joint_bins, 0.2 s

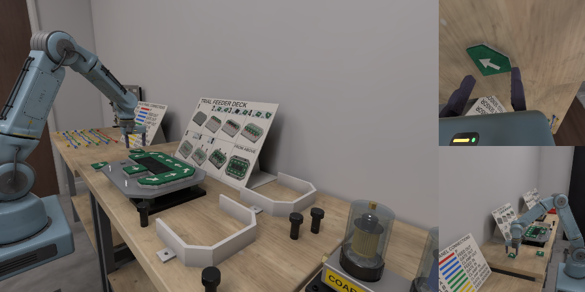R joints -14 21 11 110 -21 59 -75, 473 173 45, -1 0 -100, -100 6 1, 63. Torso joints 380. Base. Camera 115 -850 315, 64 72 -26, 75 -66 2

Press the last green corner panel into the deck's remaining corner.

128 128 128 128 128 128 128 224 128 128 128 128
